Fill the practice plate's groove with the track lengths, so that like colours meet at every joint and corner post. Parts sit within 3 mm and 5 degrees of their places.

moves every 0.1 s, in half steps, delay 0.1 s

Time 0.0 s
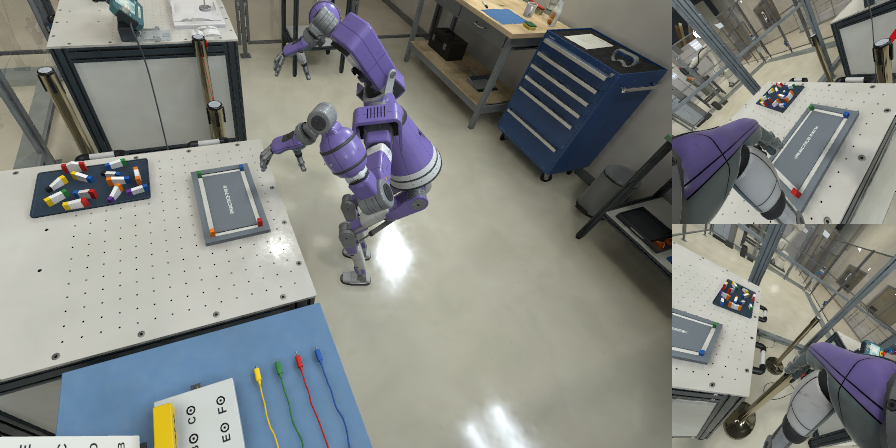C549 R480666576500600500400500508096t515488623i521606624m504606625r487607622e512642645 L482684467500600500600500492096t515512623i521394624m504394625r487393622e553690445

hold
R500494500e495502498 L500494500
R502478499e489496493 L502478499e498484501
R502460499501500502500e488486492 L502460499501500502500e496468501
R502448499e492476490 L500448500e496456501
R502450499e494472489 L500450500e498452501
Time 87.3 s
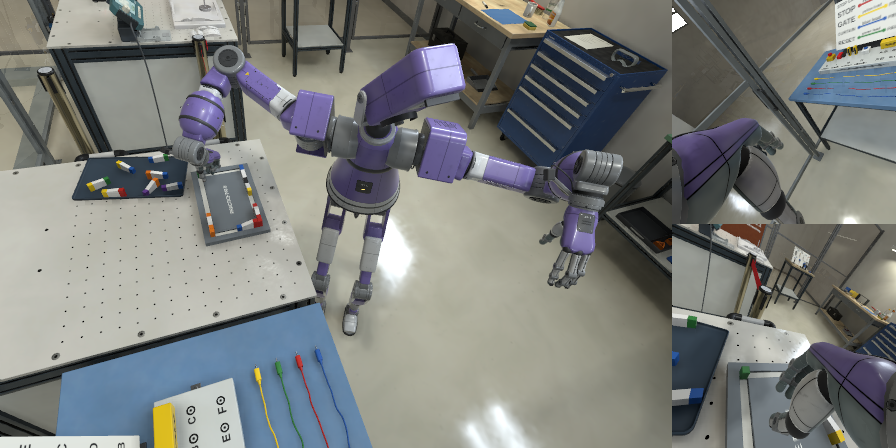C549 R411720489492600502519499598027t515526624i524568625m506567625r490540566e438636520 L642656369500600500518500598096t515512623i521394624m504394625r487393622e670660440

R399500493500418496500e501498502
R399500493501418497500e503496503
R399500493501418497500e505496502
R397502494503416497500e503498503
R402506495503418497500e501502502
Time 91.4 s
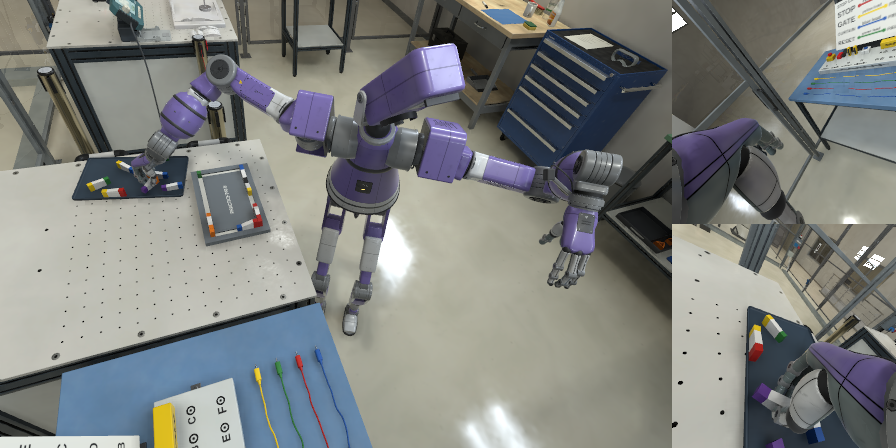C549 R362731487500600500408500538011t515534624i524560625m507559625r490541559e434641516 L642656369500600500518500598096t515512623i521394624m504394625r487393622e670660440

R531438486500538500500
R551460476500564500500
R560478473500578500500e483508477
R563488474499582498500e479520472
R565496473499582498500e475526467
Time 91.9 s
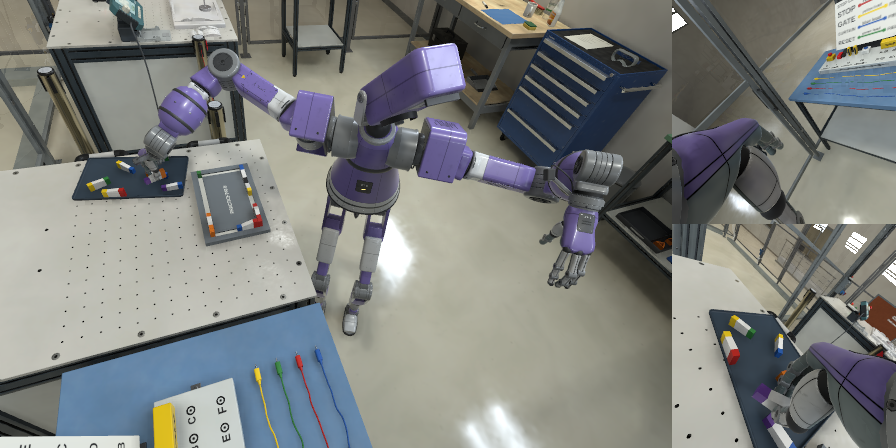C549 R372719483499600499434500575011t515534624i524560625m507559625r490542558e435637516 L642656369500600500518500598096t515512623i521394624m504394625r487393622e670660440

R565500473501580497500e476526464
R562500472502582499500e476528464
R562502472501582497500e479530467
R564502471499582498500
R563502474501580497500
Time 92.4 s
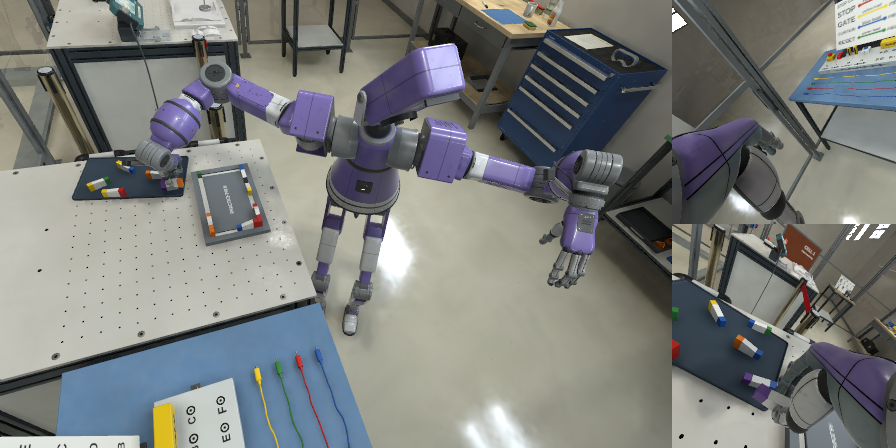C549 R389719476500600499500501600011t515534624i524560625m507559625r490542558e429643508 L642656369500600500518500598096t515512623i521394624m504394625r487393622e670660440

R563502474502582499500e489508476
R563502474500580500500
R563506474499580498500
R561508475499580498500
R557512476499576498500
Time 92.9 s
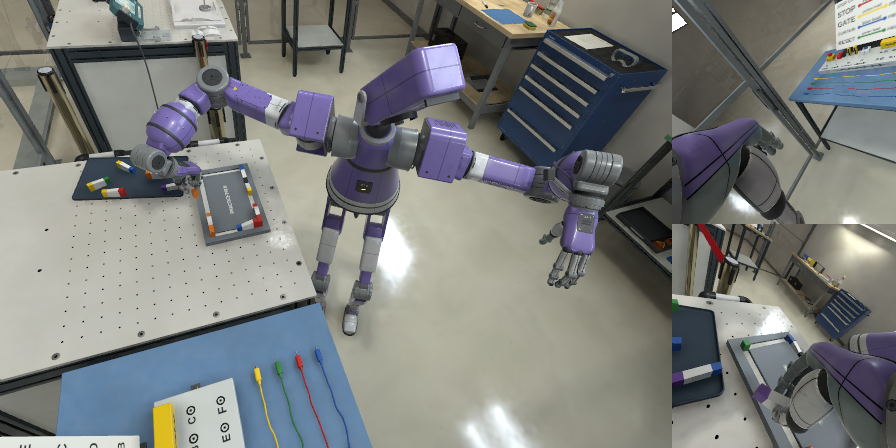C549 R405720470499600500565501576011t515534624i524560625m507559625r490542558e428645505 L642656369500600500518500598096t515512623i521394624m504394625r487393622e670660440

R552516478499568498500
R540522482499552498500
R528526489499536498500
R515518494500522500500
hold
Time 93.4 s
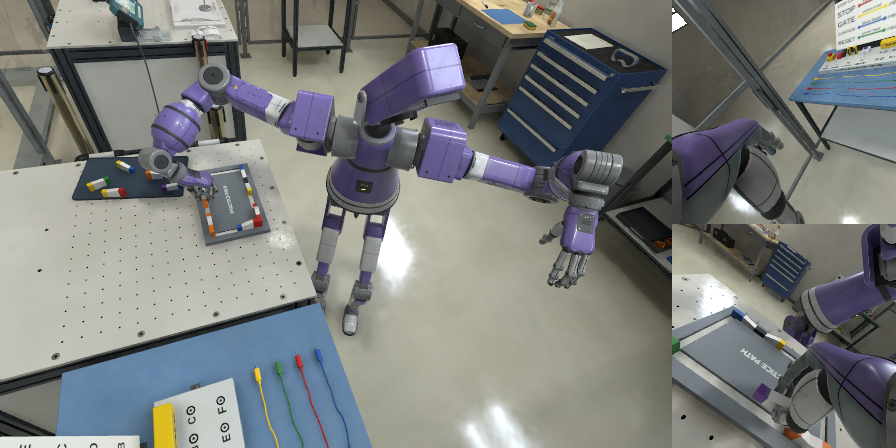C549 R416724465500600500593500538011t515534624i524560625m507559625r490542558e429644506 L642656369500600500518500598096t515512623i521394624m504394625r487393622e670660440

hold
hold
R501508497497496497500
R500516494497494497500
R500522494
R501526497500498500500
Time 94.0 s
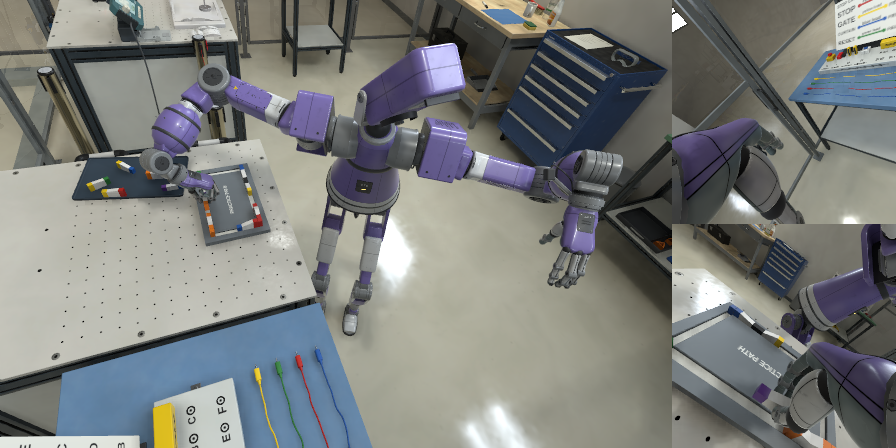C549 R416726465501600499593500538011t515534624i524560625m507559625r490542558e428645506 L642656369500600500518500598096t515512623i521394624m504394625r487393622e670660440

R502530499
R501530497
R500524496
R500516496
R501512497
